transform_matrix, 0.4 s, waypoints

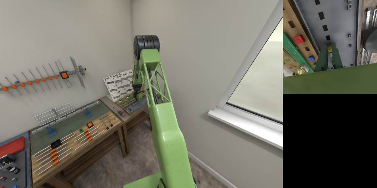R 842 -21 8, 0 -1 -100, -87 -49 1, 13. Base. Camera 25 170 701, 79 -23 -56, -28 -96 0
matrix: 0.486 -0.874 -0.004 0.842 -0.874 -0.486 -0.006 -0.021 0.003 0.006 -1.000 0.008; gripper: 0.013
base: 0.000 0.000 0.000

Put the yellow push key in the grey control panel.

matrix: 0.487 -0.873 -0.004 0.842 -0.873 -0.487 -0.005 -0.022 0.003 0.006 -1.000 0.004; gripper: 0.008
